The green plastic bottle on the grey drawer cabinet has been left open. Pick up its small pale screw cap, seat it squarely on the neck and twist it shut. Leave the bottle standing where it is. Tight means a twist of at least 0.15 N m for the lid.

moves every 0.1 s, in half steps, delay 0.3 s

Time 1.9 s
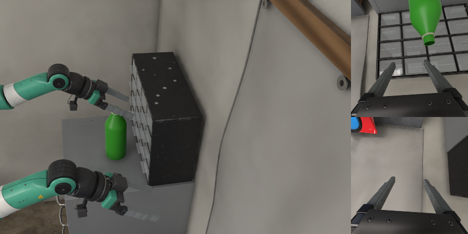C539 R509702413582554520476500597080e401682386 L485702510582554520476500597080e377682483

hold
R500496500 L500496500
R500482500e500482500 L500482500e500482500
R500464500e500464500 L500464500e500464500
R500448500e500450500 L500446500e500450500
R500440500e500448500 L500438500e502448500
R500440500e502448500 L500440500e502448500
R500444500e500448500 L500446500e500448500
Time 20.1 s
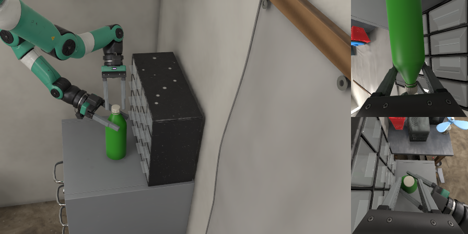C539 R472712519511582444401501483044e432645508 L479725517590527466535500594059e385663552

R500502502500420500500
R502502501500400500500
R502502501498392499500
R502500501498390499500
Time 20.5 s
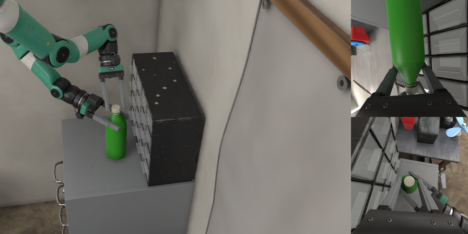C539 R472712519522582448408501462044e428649504 L479725517590527466535500594059e385663552

R500500502498390499500
R500500502500392498500
R500500502500396498500
R501498504500412498500
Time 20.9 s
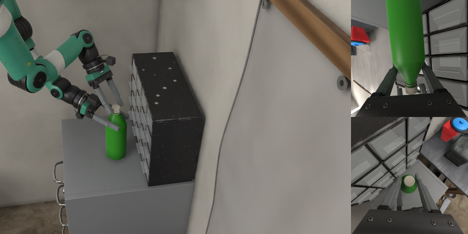C539 R472712519550582472452500413044e414661487 L479725517590527466535500594058e385663552

R500498502500434498500
R499498502501460498460
R498498500502480500460
R500500500500494500460
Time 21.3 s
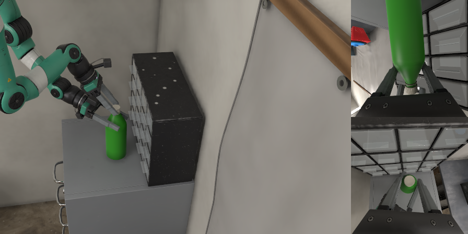C539 R473712520557582506511500401044e404665468 L479725517590527466535500594058e385663552

R500500500
R500502500500500500471
hold
R500502500500506500500
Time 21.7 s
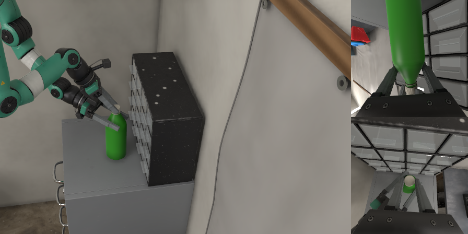C539 R472712520556582514524500403029e401665464 L479725517590527466535500594058e385663552

R500502500500518500500
R500502500500534500500
R500502498500550500500
R501502498500560500500
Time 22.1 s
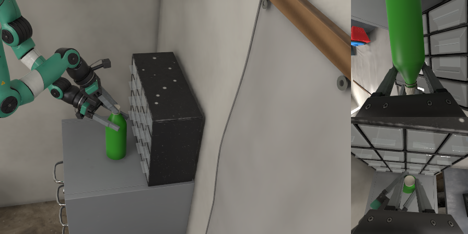C539 R472712520557582513522500402029e401665464 L479725517590527466535500594058e385663552

R501502498500566500500
R500502498500568500500
R499502496500568500500
R497502497500566500500
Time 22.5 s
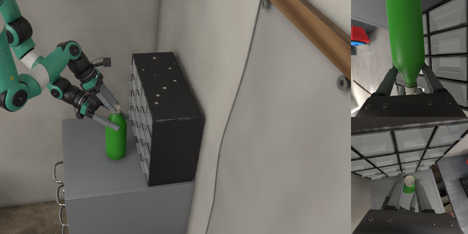C539 R473712520558582495491500400029e405665470 L479725517590527466535500594058e385663552

R497504497500566500500
R497504497500566502500
R497502497500566502500 L498502500
R497502497500566502500
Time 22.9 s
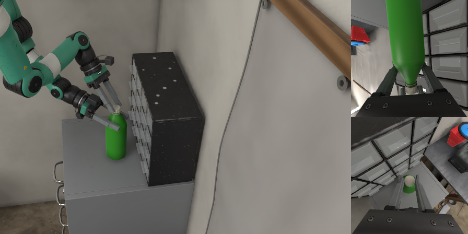C539 R472712519549581469446501416029e414661487 L479725517590527466535500594058e385663552

R497502497500566500500
R498502499500566500500
R498502499500564500500
R498502499500554502500
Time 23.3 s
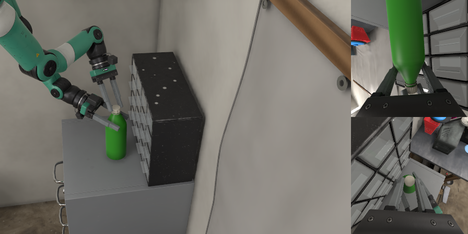C539 R472712519534582454419501441029e420657496 L479725517590527466535500594058e385663552

R498502499500540500500
R498502499500524500500
hold
R498502499
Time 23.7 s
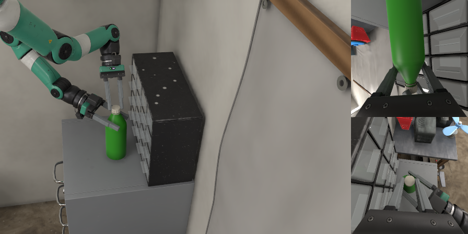C539 R472712519514582444403500476029e430647506 L479725517590527466535500594058e385663552

hold
hold
R500500500500500500500
hold
hold
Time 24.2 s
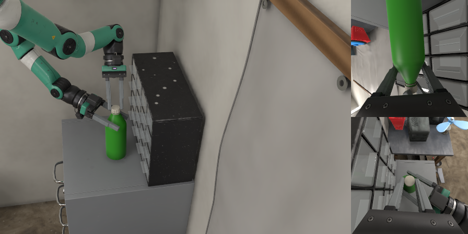C539 R472712519511582443401501483029e432644508 L479725517590527466535500594058e385663552

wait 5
R500500500500500500516
hold
hold
hold
R498500500500496500500
R500502500500480502500
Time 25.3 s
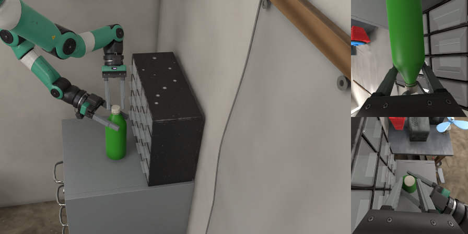C539 R472712519511582443401501483044e432644508 L479725517590527466535500594058e385663552

R500502498500458502500
R500502498500430500500
R500502500500410500500
R502502501500400498500
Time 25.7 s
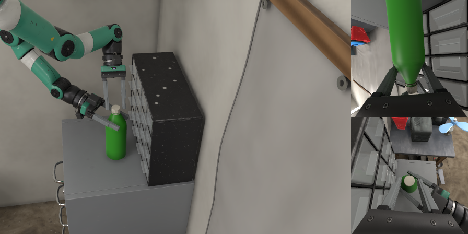C539 R472712519516582445404500472045e429648506 L479725517590527466535500594058e385663552

R502500501498396499500
R502500501498394499500
R500500502500394498500
R501500504500398498500
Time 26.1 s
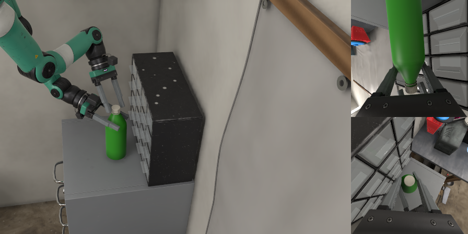C539 R472712519541582461430501428045e419657495 L479725517590527466535500594058e385663552

R501500504500406498500
R501498504500426498500
R500500502500450498460
R500500502500474498460
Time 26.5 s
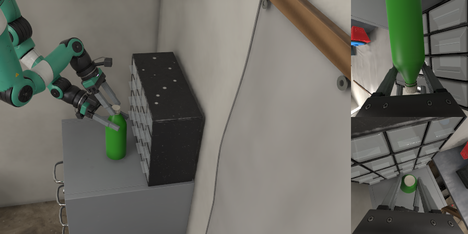C539 R472712520557582494489500401045e408664475 L479725517590527466535500594058e385663552

R500500500500490500460
hold
R498500500502500500470
hold
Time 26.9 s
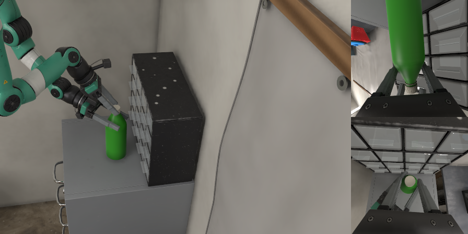C539 R473712520557581510518500402037e402665465 L479725517590527466535500594058e385663552

R498500500500502500500
R500500500500514502500
R500500500500528502500
R500500498500546502500
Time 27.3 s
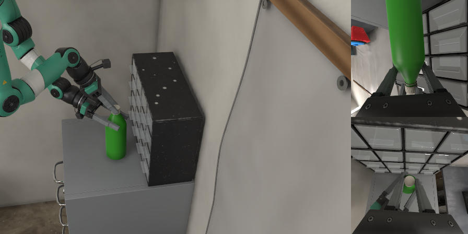C539 R473712520557581511519500402029e402665465 L479725517590527466535500594058e385663552

R498500499502560500500
R498500499502568500500
R498500499500572500500
R500500498500572502500
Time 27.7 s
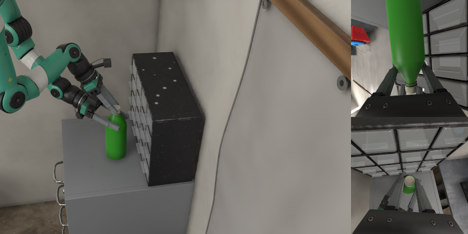C539 R473712520558582499498500400029e405665469 L479725517590527466535500594058e385663552

R500500498502570501500
R500500498502570500500
R498500499502570500500
R498500499500568500500
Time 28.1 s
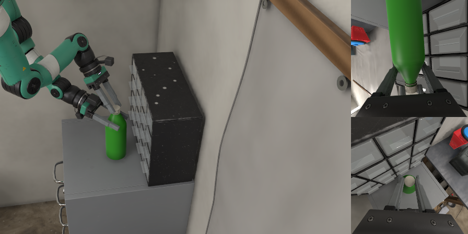C539 R473712519551582474454500411029e411663482 L479725517590527466535500594058e385663552

R498500499500564500500
R498500499502558500500
R498500499502552500500
R498500499500546500500
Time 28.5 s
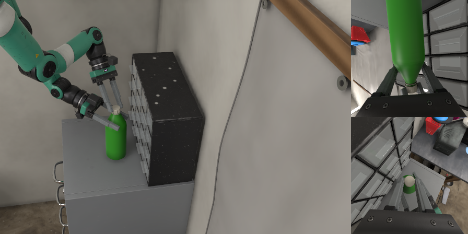C539 R472712519535582454421500439029e419657495 L479725517590527466535500594058e385663552

R498500499500540500500
R498500499500532500500 L499504502500498500490
R498500500500526500500
R498500500500500500500 L498500500500500500500
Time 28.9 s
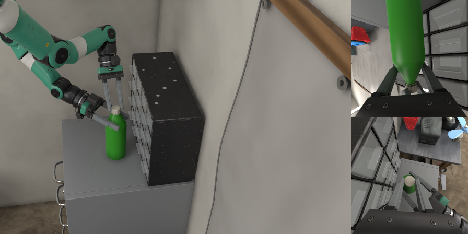C539 R472713519519582446406500467029e427650504 L479725517590527466536500593058e385663552

hold
R500500498
hold
hold
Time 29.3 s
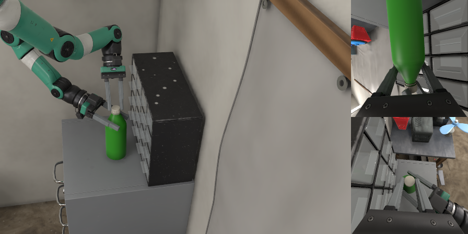C539 R472713519514582444403500476029e431646507 L479725517590526465536500593057e385663552

R500500498500498500531 L500502498500502500523
hold
R500500500
hold
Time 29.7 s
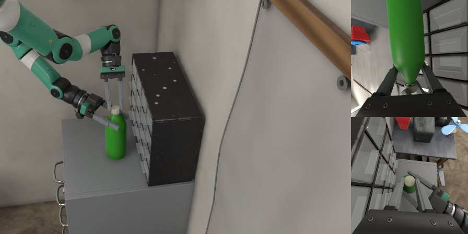C539 R472712519515582445403500474029e430647506 L479725517590526466535500594057e385663552

hold
hold
L500498500
R500498500500496500500 L496498501
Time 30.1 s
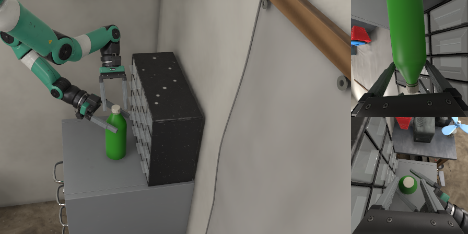C539 R472712519515582445404500474060e430648506 L479725517590527465536500593080e386663552

R500492502500490500500 L491496504
R499482504500478500500 L481494508
R499470506498464500500 L470492513
R496464511498454500500 L460490515
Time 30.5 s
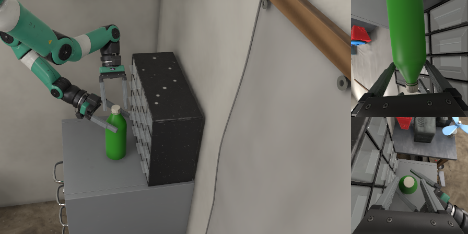C539 R472712519516582445404500472060e430648506 L479725517590526465536500593080e385663552

R496460519498448500500 L451486518
R496460526500446500500 L447482521
R493462532500444500500 L446482523
R490466537500446500500 L448482522
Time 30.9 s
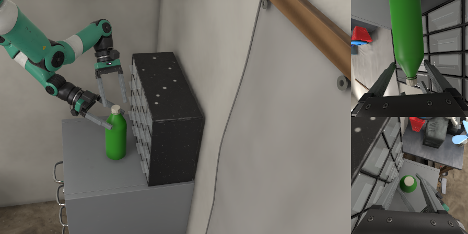C539 R472707520528582450413500451060e425652502 L473723519590527465536500593080e377665555

R488468544498448499500 L450484522
R489474542498456499500 L457488518
R492482535500468500500 L468490514
R497490521500482500500 L483494508
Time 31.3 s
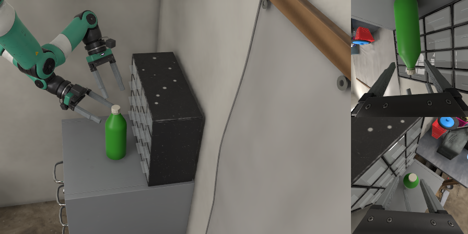C539 R470700527543582463435500424060e418656497 L463720523590527465536500593080e364665560

R498496511500492500500 L493498504
hold
hold
hold
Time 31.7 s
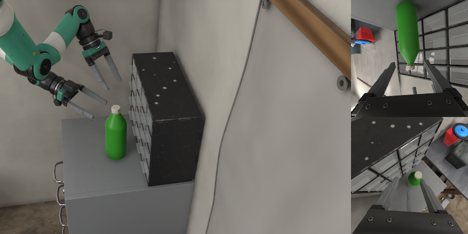C539 R469697532550582471450500413060e415657497 L457718525590527465536500593080e356664563

hold
hold
hold
hold
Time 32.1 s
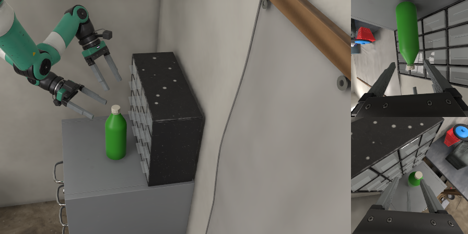C539 R469697532550582471451500413060e415657497 L457719525590526465536500593080e356664563

hold
hold
hold
